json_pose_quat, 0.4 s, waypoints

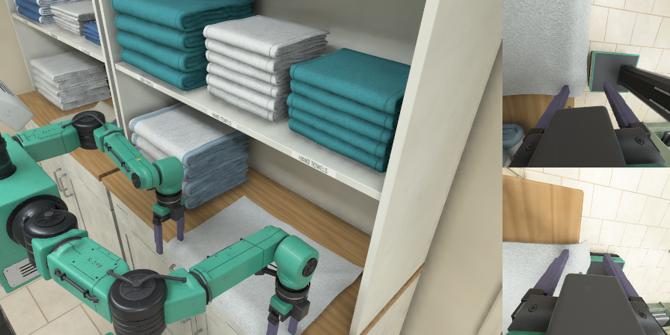R 366 -544 28, -13 0 -99, -99 -4 13, 68. L 359 -127 28, -12 -3 -99, -98 -17 13, 68. Camera -37 -865 810, 58 60 -55, 72 -69 0
{"right": {"position": [0.366, -0.544, 0.028], "rotation": [0.046, 0.719, -0.691, -0.049], "gripper": 0.068}, "left": {"position": [0.359, -0.127, 0.028], "rotation": [0.050, 0.764, -0.642, -0.037], "gripper": 0.068}}

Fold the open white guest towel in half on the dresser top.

{"right": {"position": [0.382, -0.543, 0.020], "rotation": [0.050, 0.719, -0.691, -0.049]}, "left": {"position": [0.377, -0.125, 0.021], "rotation": [0.055, 0.763, -0.642, -0.038]}}
